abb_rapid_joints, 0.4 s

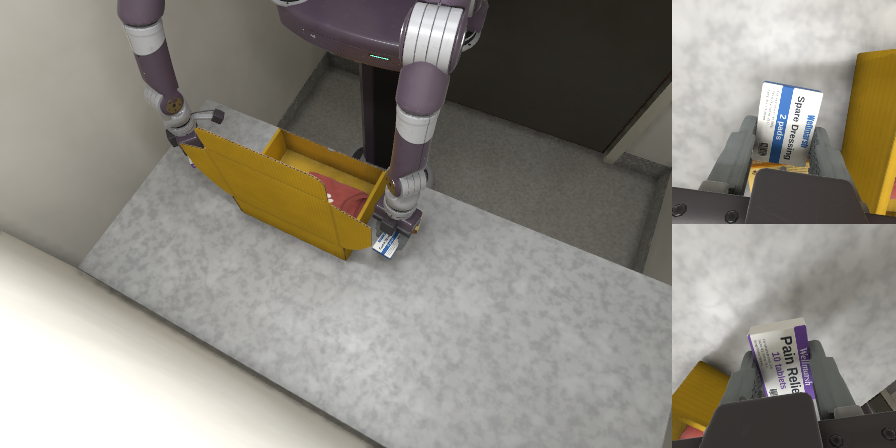R joints 17 58 6 102 0 14 26, 439 -306 111, 0 0 -100, -68 -73 0, 44. L joints 8 34 59 75 44 4 -60, 434 231 81, 17 -3 -99, -15 -99 0, 49. Torso joints 884. Base. Camera 808 362 1047, -33 -25 -91, -45 89 -8
T_ROB_R: MoveAbsJ [17.2,58.1,5.7,101.9,0.0,13.9,25.5], vmax, fine, tool0;
T_ROB_R: g_MoveTo 44.1;
T_ROB_L: MoveAbsJ [8.3,33.5,58.7,75.1,43.5,4.3,-60.0], vmax, fine, tool0;
T_ROB_L: g_MoveTo 49.0;
Set_torso [883.7];
Set_base [0.0,0.0,0.0];

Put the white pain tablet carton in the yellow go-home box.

T_ROB_R: MoveAbsJ [13.5,51.2,7.8,110.4,-0.5,10.6,41.1], vmax, fine, tool0;
T_ROB_R: g_MoveTo 41.5;
T_ROB_L: MoveAbsJ [8.4,29.6,56.7,81.1,42.6,4.3,-58.6], vmax, fine, tool0;
T_ROB_L: g_MoveTo 46.5;
